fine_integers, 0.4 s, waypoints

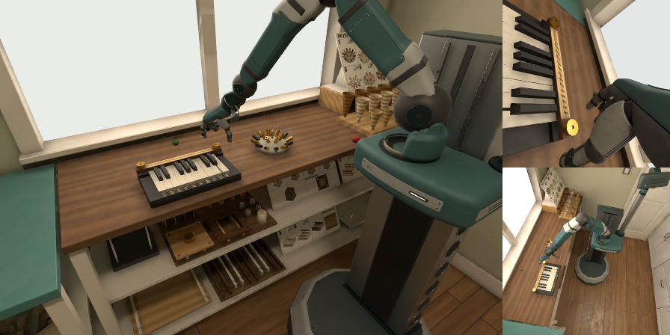R 347 -523 102, -14 -15 -98, 69 -73 1, 55, tips 15 -1 124, 15 94 125, 6 44 74. Base. Camera 715 357 574, -42 -73 -54, -87 50 0
34701,-52323,10235,28276,11194,-2830,5489,1496,-103,12411,1492,9411,12530,605,4361,7399,0,0,0

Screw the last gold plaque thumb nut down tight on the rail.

34983,-53108,9448,27014,12654,-4068,5535,1503,-97,12413,1473,9459,12529,663,4316,7381,3,0,7
